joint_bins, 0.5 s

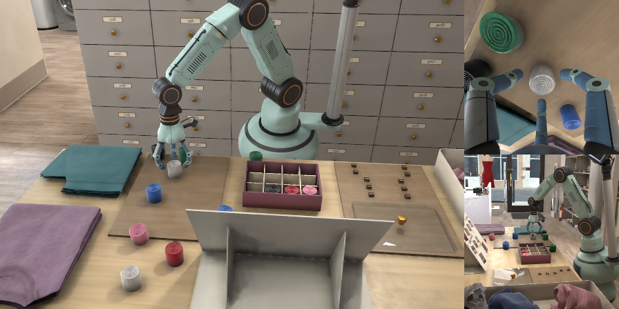R joints 49 19 108 11 47 -71, 285 -344 62, 0 0 -100, 97 26 0, 68, tips 0 -42 146, 36 21 146, -36 21 146. Torso joints 180. Base. Camera 1454 -8 822, -85 -10 -52, -11 99 -1

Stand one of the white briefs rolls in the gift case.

127 131 129 129 123 128 113 128 131 128 125 126 128 131 126 128 128 128 128 128
